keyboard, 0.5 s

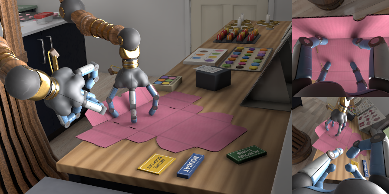R -183 414 1165, 44 44 78, 74 31 -59, 15, tips 0 0 178, 35 0 132, 0 34 132, -34 0 132. L -75 590 1472, 0 100 0, -5 0 100, 110, tips 0 65 179, 66 0 179, 0 -65 179, -66 0 179. Base. Camera 1411, -2 34 94, 100 5 0

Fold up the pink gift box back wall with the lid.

R> x1 L> d14 r16 w5 z7 thumb 0 3 0 index 1 -1 0 middle 0 -3 0 ring -2 0 0
